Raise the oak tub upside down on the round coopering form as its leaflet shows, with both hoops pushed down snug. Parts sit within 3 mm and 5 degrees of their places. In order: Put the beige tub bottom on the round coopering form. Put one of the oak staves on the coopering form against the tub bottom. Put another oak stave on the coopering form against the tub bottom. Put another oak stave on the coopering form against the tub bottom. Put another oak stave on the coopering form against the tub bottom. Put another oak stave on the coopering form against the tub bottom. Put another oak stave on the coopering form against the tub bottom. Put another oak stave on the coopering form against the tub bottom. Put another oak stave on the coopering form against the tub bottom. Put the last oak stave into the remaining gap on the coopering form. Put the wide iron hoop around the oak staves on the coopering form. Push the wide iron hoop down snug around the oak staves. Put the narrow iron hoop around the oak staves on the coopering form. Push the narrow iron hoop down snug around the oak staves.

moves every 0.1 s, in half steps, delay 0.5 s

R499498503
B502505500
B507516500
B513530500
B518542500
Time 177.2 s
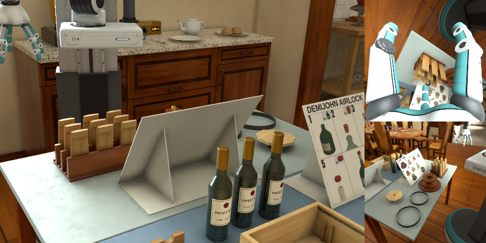C521 R372568573500600500597500525158t500410647i585472647m553573647r447573647l415472647e396451655

B520548499
B520546499
B517538500
B511526500
B504511500
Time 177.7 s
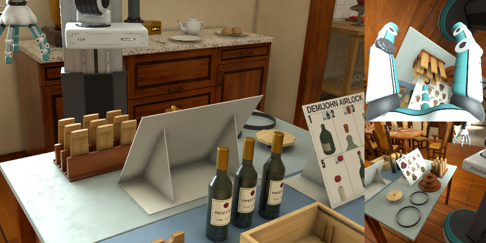C521 R380568572500600500597500524158t500410647i585472647m553573647r447573647l415472647e403450654

hold
hold
hold
hold
hold
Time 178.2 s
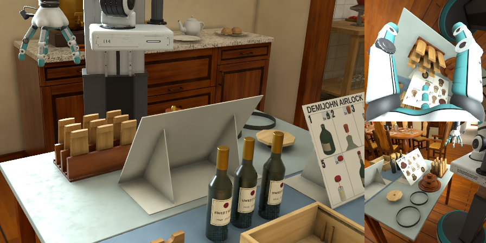C521 R403568568499600500597500524158t500410647i585472647m553573647r447573647l415472647e426451651

hold
hold
R509502504
R525506509
R552516513500502500500
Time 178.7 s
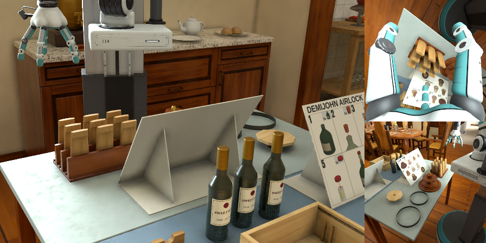C521 R402568569500600500597500524158t500410647i585472647m553573647r447573647l415472647e426451651

R577524518500504500500
R600528522500504500500
R613530526500504500500
R620532527499506498500
R620532527499506498500
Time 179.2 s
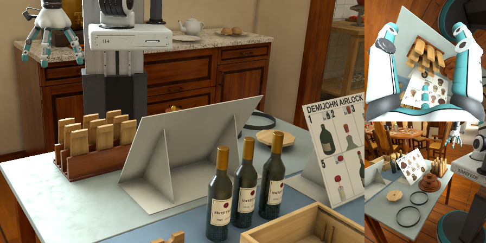C521 R406570570500600500597500524158t500410647i585472647m553573647r447573647l415472647e427450651

R620532527499504498500
R621532529499504498500
R620532527501504497500
R619534528501504497500
R620534527499506498500
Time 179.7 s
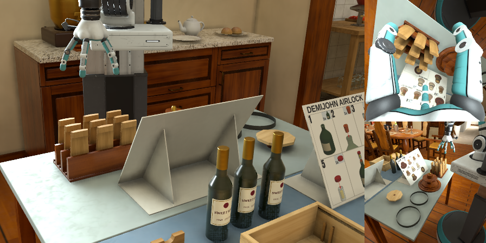C521 R435578576499600500598501520158t500410647i585472647m553573647r447573647l415472647e434449653

R621532529499506498500
R620532527501504497500
R618532526501504497500
R618530526501504497500
R617530524499506498500
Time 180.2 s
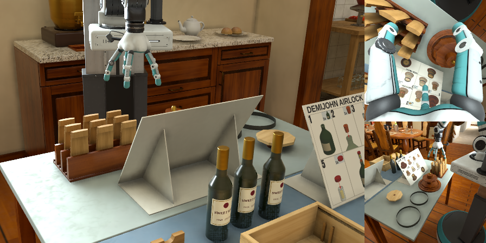C521 R468587583499600500599501516158t500410647i586472647m553573647r447573647l415472647e444451650

R619534524499506498500
R620538523501504497500
R619536524501504497500
R619534524499504498500
R620538525499504498500
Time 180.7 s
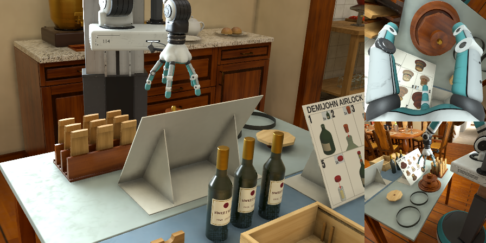C521 R501596590499600500599501511158t500410647i586472647m553573647r447573647l415472647e460456645

R620544525501504497500
R618544526501506497500
R617542529
R617546529498504496500
R616552527498506496500
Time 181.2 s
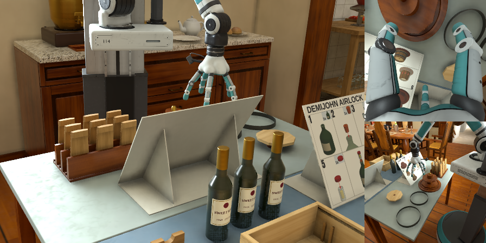C521 R534606597498600500600502506158t500410647i586472647m553573647r447573647l415472647e479467642

R616556523
R612558520501504497500
R595560518501504497500
R575558513499504498500
R547550507
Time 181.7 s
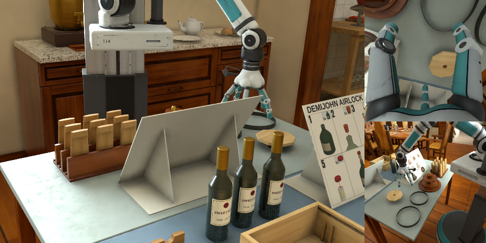C521 R566619604499600500600501502158t500410647i586472647m553573647r447573647l415472647e499486642

R524540503
R509524500
R502510499
R497502499
hold
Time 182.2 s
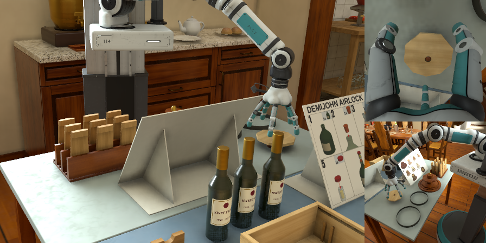C521 R592636609499600500600501498158t500410647i586472647m553573647r447573647l415472647e514515644

hold
hold
hold
hold
R496494502
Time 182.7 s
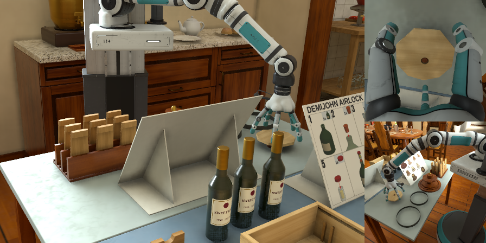C521 R594641609499600500600501498158t500410647i586472647m553573647r447573647l415472647e515523645

R495494503
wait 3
R496512502t500503500i497501500m498498500r502498500l503501500
R495526503t500507500i494502500m496495500r504495500l506502500
R495528503t500509500i491503500m495493500r505493500l509503500
R496518502t500510500i491503500m494492500r506492500l509503500
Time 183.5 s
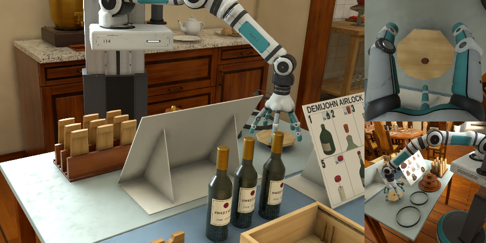C521 R594640609500600500600500498158t500410647i586472647m553573647r447573647l415472647e515522645

R496508502t500509500i490503500m494492500r506492500l510503500
Rt500507500i496501500m495493500r499501500l504501500
Rt500498500i501500500m500499500r500499500l500501500
Rt500498501i495502501m497495501r505493501l506502501
Rt500502502i489504502m493490503r508489502l512504502
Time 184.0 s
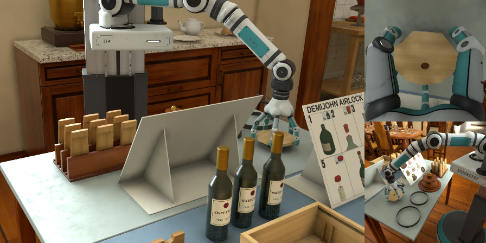C521 R594646610499600500600501498145t500420647i576475647m547565647r453565647l424475647e516527644

Rt500504501i488504501m492489502r508489502l513504502
Rt500504501
R496490500
R494476501m493490502
R488448504i489504502
R481420503500502500500
R463396499l512505502
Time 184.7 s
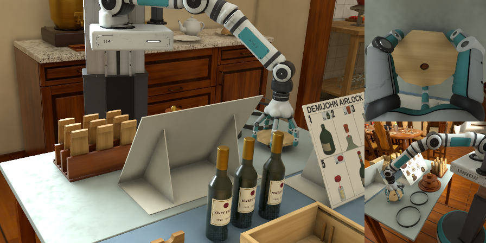C521 R594646609500600500600500498139t500423648i572476647m545563647r454563647l427476647e516527644

R439390496500504500500m493491502
R413402494500506500500
R393420493501508502500
R379440494501510502500
R370458494501510502500
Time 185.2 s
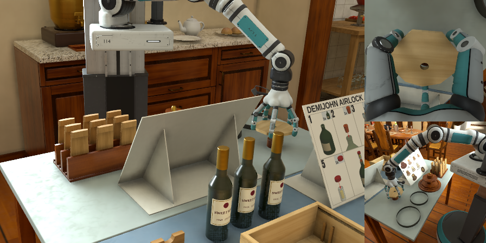C521 R591634610500600500600500497138t500422648i572476647m545562647r455562647l427475647e514516645

R364476495501510502500
R363490493501510502500
R361496494501510502500r506491502
R359498495501510502500
R359500495501510502500
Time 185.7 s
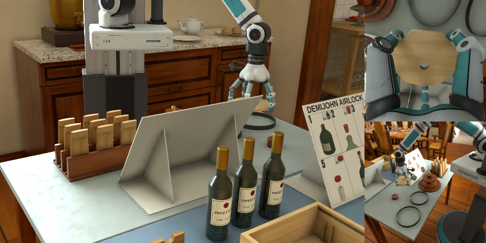C521 R561612607501600500599499490138t500422648i572476647m545562647r455562647l427475647e496479645

R362502496499510503500
R376502495498510501500
R394502497500508500500
R422504498501506502500
R445506499499504503500m494492501
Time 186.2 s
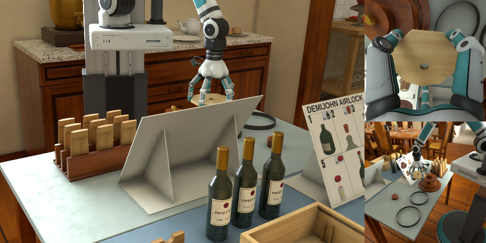C521 R528611606500600500598500481138t500422648i572476647m545562647r455562647l427475647e481467644

R470506498
R485504501r505490501
hold
R498498501i489505501
hold
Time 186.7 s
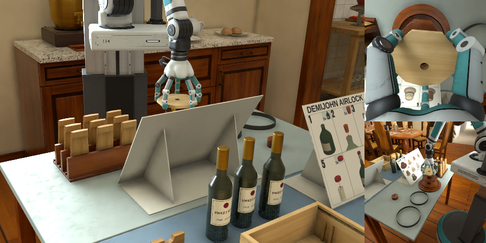C521 R500612604500600500597500474138t500422648i572476647m545562647r455562647l427475647e468461642

Rl512506502
R498498501
R503504496
R506510495
R504514495
R500516500
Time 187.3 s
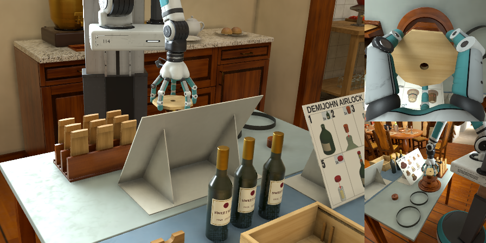C521 R497613604500600500596500474138t500422648i572476647m545562647r454562647l427475647e467461641

R498516501499502498500
R497514499
R497512499
R498506501
hold
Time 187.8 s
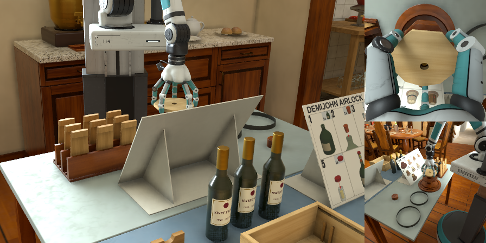C521 R499616603500600500596500474138t500422648i572476647m545562647r454562647l427475647e469462640

R498498501t500505501m495492502r505492502
hold
hold
Rt500504501i492504502m496493501l508505502
Rt500500501i504500501m499497502r501497502l496500501
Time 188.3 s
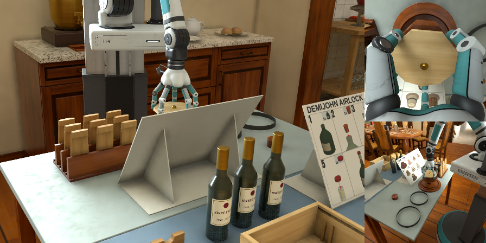C521 R498619603500600500596500473138t500422648i572476647m545562647r455561647l427475647e470465637

Rt500493500i520494495m502502501r498502501l480495495
Rt500492499i533490487m504506500r496506500l468490487
R496500502i530490486m506510498r493510498l472490486
Rt500496499i521493487m505509498r494509498l480493487
Rt500496500i510497492l489496491
Rt500497500l494498495
Rm501501500
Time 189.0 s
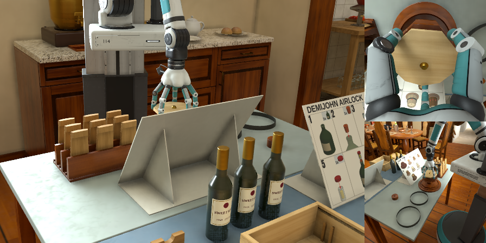C521 R499619603500600500596500473144t500417648i584473646m547563648r454563649l415473645e470465637

R498492501t500505499i502499498m498497500r503497500
R497482499t500509499m495493500r505494500
R488468490501504502500t500510500m494491500r506492500
R478454475501512502500t500510500m494492500r506492500
R467454463501518502500t500508500m494492500r506492500
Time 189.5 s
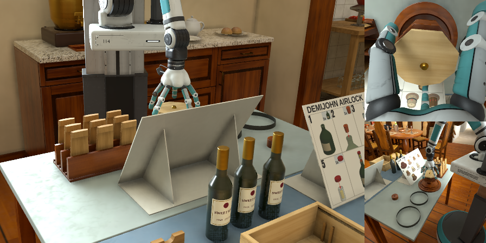C521 R498620603500600500596500473158t500410647i611464631m552572647r447573647l388463630e470465637

R460464453502520504500t500507500m494492500r506492500
R458474445502522504500t500505500m494491500r506491500
R456482442502526504500t500506500m493491500r506491500
R454488443502526504500t500506500m493491500r507491500
R453492441501526506500t500507500m493491500r507491500
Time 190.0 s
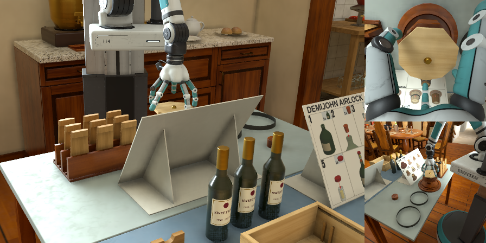C521 R497613600499600500595501469141t500421647i612463630m546563647r454564647l387463629e466462639

R453496441501526506500t500508500m493491500r507491500
R453500441502524504500t500508500m493490500r507491500
R451502442502524504500t500508500m493490500r507490500
R451500442502526504500t500508500m493490500r507490500
R453502441502526504500t500509500m493491500r507490500
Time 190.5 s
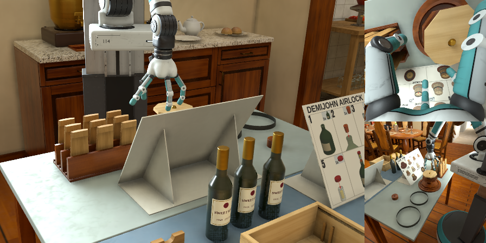C521 R484607584497600503585504447110t500433647i612463630m535549647r464549647l387463629e458462634

R456506442502524504500t500510500m493491500r507490500
R461508451501522502500t500511500m493491500r507491500
R467508463501518502500t500511500m496494500r506491500
R478506475501510502500t500511500m497495500r503495500
R488506490500504500500t500511500m498496500r503496500
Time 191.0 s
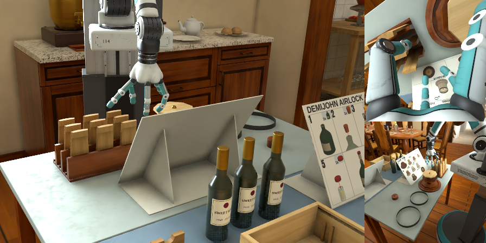C521 R472607567494600506569509428078t500446647i612463630m525535647r475535647l387463629e453467624

Rt500511500
Rt500502499m498497499r502497499
R498498501t500504498i498501501m496495498r503495498l504501503
Rt500503500i500500499m499500500r500500499l500501500
Rt500503499i501500499m499499499r501499499l499500500
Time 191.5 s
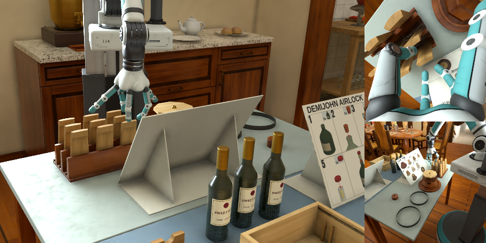C521 R464610557494599510557511419048t500463647i612463630m517524647r483524647l387463629e451473618

Rt500505499i501500499m498497499r502498499l503501503
Rt500501501i504499496m501501501r499502501l500500499
R499500503m502502501
Ri502499498
Ri502499498l496499496
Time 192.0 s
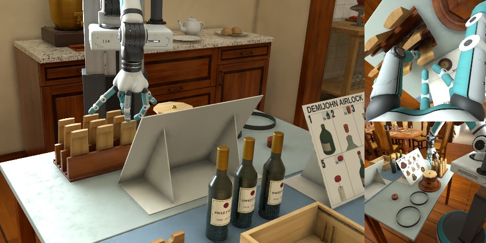C521 R464610556494599509557511418036t500472646i609465633m514520646r485520646l389464630e450473618

hold
Ri504499496
R498500501t500503500m499499500r501499500l496498496
R497512504t500506500m497496500r503496500
R497526504t500506500
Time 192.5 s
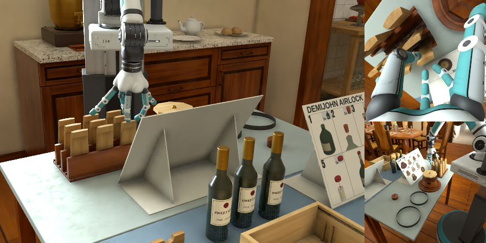C521 R464610557494599509557511419037t500473647i608465633m516521647r484522647l391465633e451473618

R496528502t500506500m497496500r503496500
R497520499t500506500m497496500r503496500
R498510501t500506500m497496500r503496500
Rt500506500m497496500r503496500
Rt500506500m497495500r503495500
Rt500503500m497495500r503495500
Rt500505497m498497498r502497498
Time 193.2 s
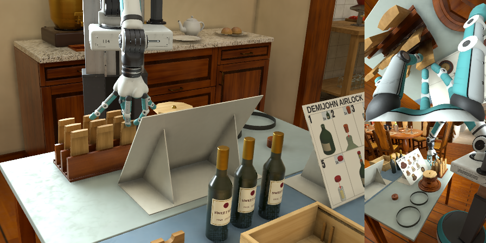C521 R464615557494599509557511419027t500480647i608465633m513518647r487518647l390464632e451475616

R496490502t500511493i502499498m495493495r505493495l499500500
R497478504t500517489i499500501m492489491r507489491l503501502
R499448503t500517489i496501503m492487491r508488491l506502505
R500422504500498500500t500517490i495502504r507487492l506502505
R505404509500484500500i495502504m494487493r506487493l506502505
